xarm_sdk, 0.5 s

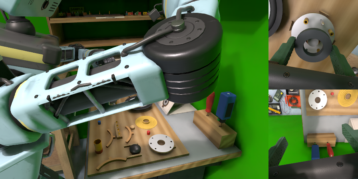R 504 -191 376, 0 0 -100, 0 100 0, 110. L 381 216 80, 0 -1 -100, -100 0 0, 69. Base. Camera 175 -578 505, 37 83 -42, 91 -42 -3
right.set_servo_cartesian([503.9, -191.0, 376.5, 179.9, 0.2, 180.0])
right.set_gripper_position(850)
left.set_servo_cartesian([381.5, 216.2, 79.9, 179.9, -0.3, -89.9])
left.set_gripper_position(534)
base.move(0.0, 0.0, 0.0)

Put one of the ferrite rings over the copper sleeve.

right.set_servo_cartesian([503.9, -191.1, 376.6, 179.9, 0.2, 180.0])
left.set_servo_cartesian([381.6, 217.6, 63.1, 180.4, -0.1, -89.9])
left.set_gripper_position(457)
base.move(-0.1, -0.1, 0.0)
